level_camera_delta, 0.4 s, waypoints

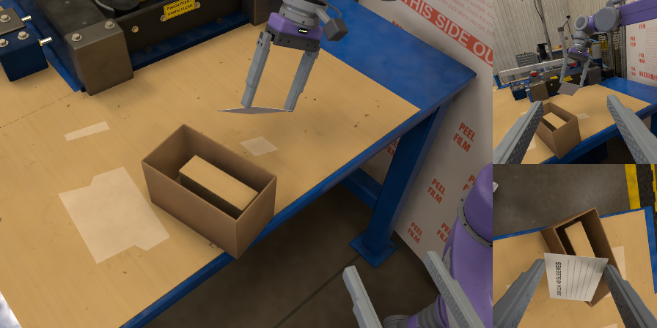R 40 562 588, -30 88 -38, -84 -43 -33, 75. L 153 460 231, -23 7 97, 97 7 23, 80. Camera 817, 0 78 63, 100 0 0

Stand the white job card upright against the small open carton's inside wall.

R446480467470538484490 L500500500
